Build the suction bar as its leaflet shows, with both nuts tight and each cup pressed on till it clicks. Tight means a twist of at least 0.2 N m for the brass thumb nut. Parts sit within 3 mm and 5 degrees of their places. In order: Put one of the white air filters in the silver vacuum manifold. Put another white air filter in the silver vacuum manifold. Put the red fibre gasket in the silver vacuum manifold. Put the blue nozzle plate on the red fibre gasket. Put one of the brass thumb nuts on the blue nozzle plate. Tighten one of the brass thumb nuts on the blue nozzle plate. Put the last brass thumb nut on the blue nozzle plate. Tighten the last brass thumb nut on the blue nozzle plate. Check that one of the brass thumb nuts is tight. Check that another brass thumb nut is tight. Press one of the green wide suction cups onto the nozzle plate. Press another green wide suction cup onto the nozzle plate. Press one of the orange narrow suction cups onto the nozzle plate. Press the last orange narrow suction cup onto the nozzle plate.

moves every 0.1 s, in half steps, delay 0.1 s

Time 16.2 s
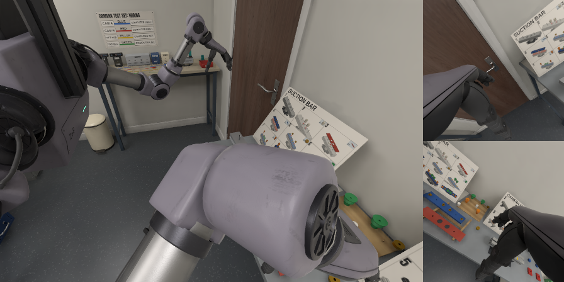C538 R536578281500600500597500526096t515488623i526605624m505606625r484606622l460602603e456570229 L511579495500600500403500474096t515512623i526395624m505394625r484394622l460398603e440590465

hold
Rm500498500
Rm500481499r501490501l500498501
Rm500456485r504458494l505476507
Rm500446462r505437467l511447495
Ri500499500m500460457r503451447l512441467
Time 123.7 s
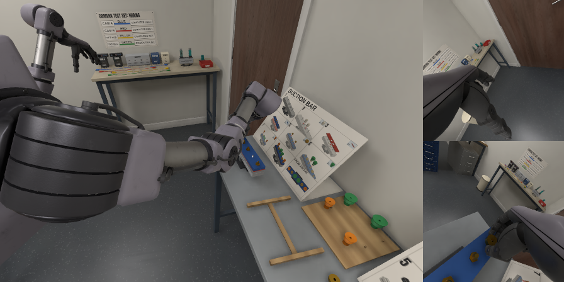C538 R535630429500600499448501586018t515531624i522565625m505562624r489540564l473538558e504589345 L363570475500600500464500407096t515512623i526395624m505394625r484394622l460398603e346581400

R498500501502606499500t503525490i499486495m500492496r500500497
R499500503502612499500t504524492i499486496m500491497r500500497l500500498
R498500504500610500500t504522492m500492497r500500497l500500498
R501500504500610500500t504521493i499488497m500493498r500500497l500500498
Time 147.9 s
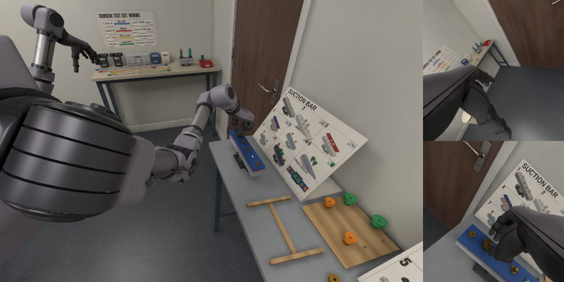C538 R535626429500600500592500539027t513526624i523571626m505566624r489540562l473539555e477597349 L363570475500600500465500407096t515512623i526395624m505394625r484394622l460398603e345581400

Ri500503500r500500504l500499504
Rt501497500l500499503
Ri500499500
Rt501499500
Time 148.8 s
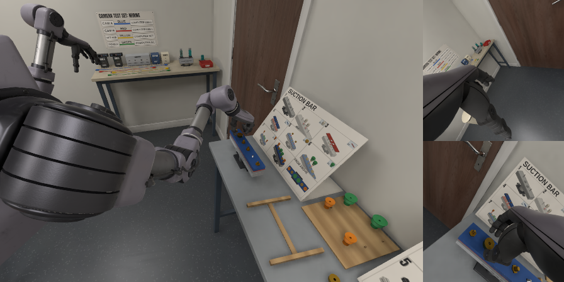C538 R535628429500600500592500539038t515520624i523574626m505573625r489540566l473538559e477598348 L363570475500600500464500407096t515512623i526395624m505394625r484394622l460398603e346581400

R500510500t500503500
R500504500500492500500t501509499i500495499m500496499r500500498l500500499
R500500500500464500500t500501500i500499500m500500501r500500501l500500501
R500500500500432500500m500500501r500500501
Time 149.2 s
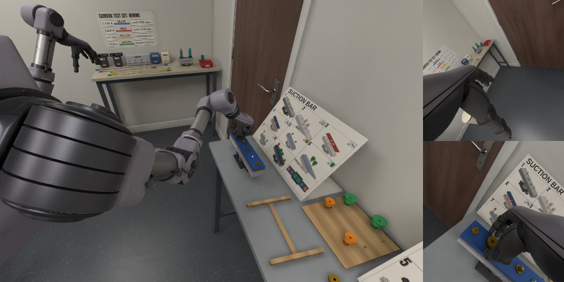C538 R535630429500600500590500545030t515525624i523570625m505570625r489540565l473538559e478599346 L363570475500600500464500407096t515512623i526395624m505394625r484394622l460398603e346581400

R501500497500416500500m500501500l500500501
R499498498500414500500
R500500500501410502500
R500498500501414502500
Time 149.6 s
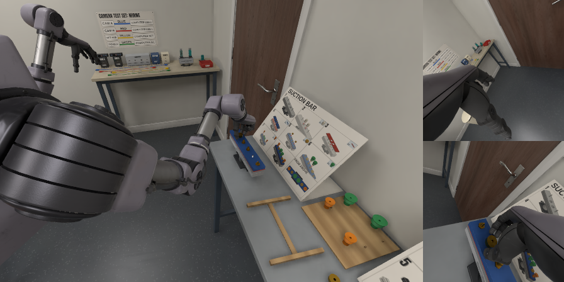C538 R535630429500600499547501588034t515522624i523571626m505571625r489540566l473538560e486602340 L363570475500600500464500407096t515512623i526395624m505394625r484394622l460398603e345581400

R500498500501444502500
R500498500501480502500
hold
Rt500501500i500498500m500499500
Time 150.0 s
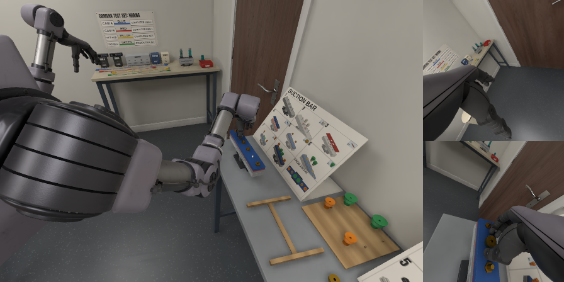C538 R535630429500600500515500599034t515522624i523571626m505571625r489540566l473538560e491601339 L363570475500600500464500407096t515512623i526395624m505394625r484394622l460398603e345581400

Rt500505500i499494500m500496500
R500500500t500508500i499491499m500492500
Rt500510500i499492499m500490500
Rt500499500i499495500m500490500
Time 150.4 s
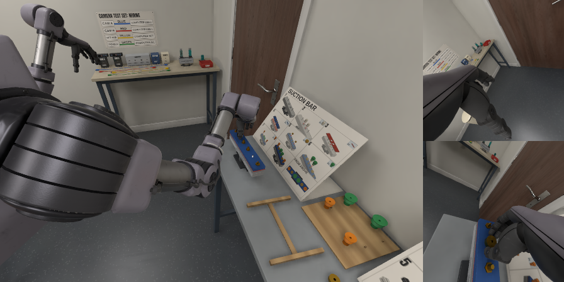C538 R535630429500600500516500599023t515527625i522564625m505565625r489540566l473538560e491601339 L363570475500600500464500407096t515512623i526395624m505394625r484394622l460398603e346581400

Ri500501500m500495500
Rt501513496i500495498m500497497r500500499l500500499
Rt502526492i499490497m500493496r500500497l500500497
R499502498500502500500i499490497m500493496
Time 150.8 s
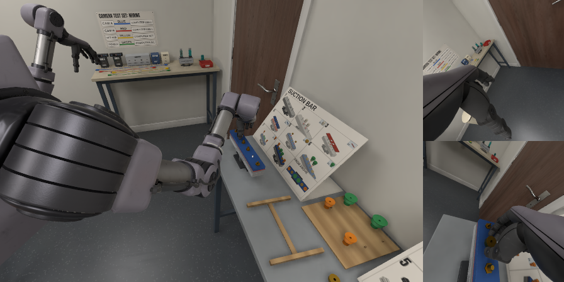C538 R535630429500600500516500599020t515528624i522563625m505562625r489540566l473538559e491601339 L363570475500600500464500407096t515512623i526395624m505394625r484394622l460398603e346581400

R501500502500526500500t503525491i499488496m500490495r500500497l500500497
R501500502500554500500t503526491i499487496m500489495r500500497l500500498
R501500502500566500500t504530489i499485495m500488495r500500497l500500498
R501500502499566498500t507532487i499484494m500487494r500500497l500500498
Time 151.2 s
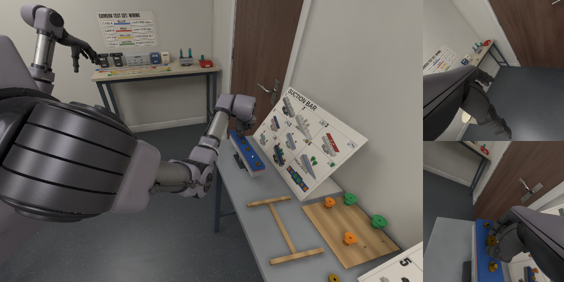C538 R535630429499600500541500591017t512530624i522563625m505561624r489540562l473538556e485603340 L363570475500600500464500407096t515512623i526395624m505394625r484394622l460398603e346581400

R499500503501544497500t509534485i499483493m500487494r500501497l500500498
Rl500501498
R499498503500504500500t512533486i499484494r500501498l500501498
hold
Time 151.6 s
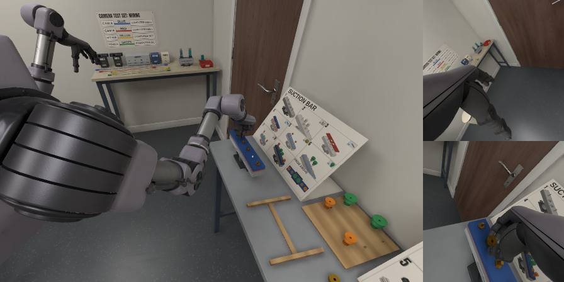C538 R535630429500600500562500578016t509530623i522562625m505560624r488541558l473538553e482602342 L363570475500600500464500407096t515512623i526395624m505394625r484394622l460398603e346581400

R499500503500504500500t513533486r500501498l500501498
R501500502500524500500
R501500502500548500500
R499500503500560500500t514534485r500501499l500501499
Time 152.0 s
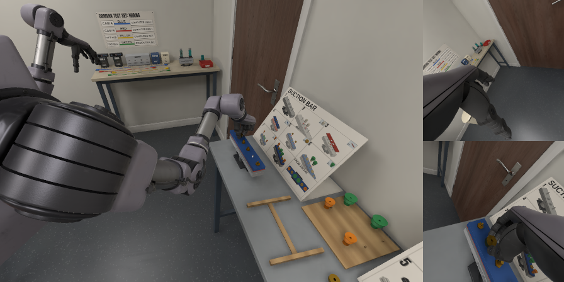C538 R535630429500600499571500570015t510530624i522562625m505559624r488542556l472540551e480601343 L363570475500600500464500407096t515512623i526395624m505394625r484394622l460398603e346581400

R496500505500560500500i499483493m500491496
R496498508502540499500t515533485i498482493m500495498
hold
hold
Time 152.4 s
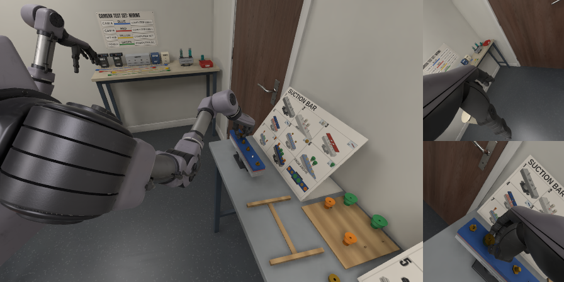C538 R536631427500600499591500542010t510533623i522562625m505554622r488543555l472540550e477599347 L363570474500600500464500407096t515512623i526395624m505394625r484394622l460398603e346581400

Ri498481492m500497499
R499498506500500500500
hold
hold
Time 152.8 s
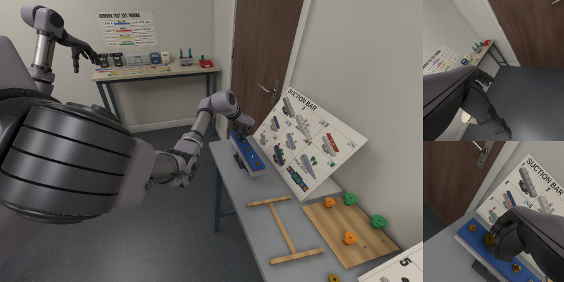C538 R536631427501600498591500542007t512535622i522563625m505552621r488543555l472540550e477599346 L363570475500600500464500407096t515512623i526395624m505394625r484394622l460398603e345581400

Rt513530486i498476490m500497499
Rt513527488i498477491m500493497
hold
Rt511523490i498481493m500497498
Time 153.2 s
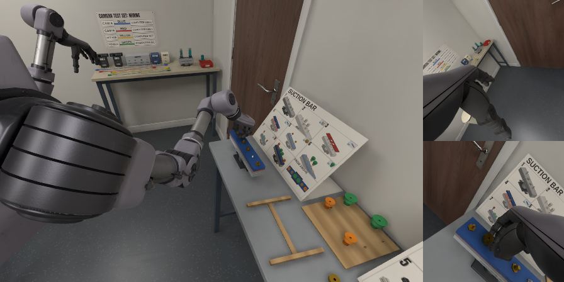C538 R536631427501600498591500542003t512537622i522562625m505547619r488543555l472540550e477599346 L363570474500600500464500407096t515512623i526395624m505394625r484394622l460398603e346581400

R494498513t505509497i499493498m500502501
R492498517504494502500t500501500i500501500m500503502
R492498517504466502500t501500499m500504501
R493498514502434503500i500501499m500504501
